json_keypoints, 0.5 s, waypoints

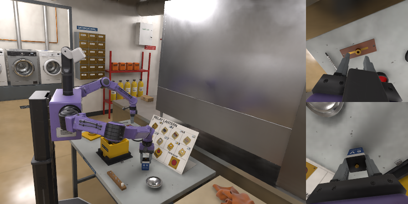R 529 -236 58, 0 0 -100, -97 23 0, 48. L 588 440 67, 0 0 -100, -16 -99 0, 44. Base. Camera 148 -1345 809, 33 90 -28, 95 -32 8
{"right": {"points": [529.5, -236.2, 177.9, 562.2, -244.4, 57.9, 496.5, -228.5, 58.0]}, "left": {"points": [588.2, 439.4, 187.1, 583.2, 408.3, 67.0, 593.5, 471.5, 67.3]}, "base": [0.0, 0.0, 0.000]}

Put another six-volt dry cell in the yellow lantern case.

{"right": {"points": [495.9, -194.2, 263.6, 524.5, -197.0, 143.6, 467.2, -191.8, 143.6]}, "left": {"points": [588.3, 439.3, 187.4, 583.3, 408.2, 67.2, 593.6, 471.4, 67.5]}, "base": [-0.1, 0.0, 0.000]}
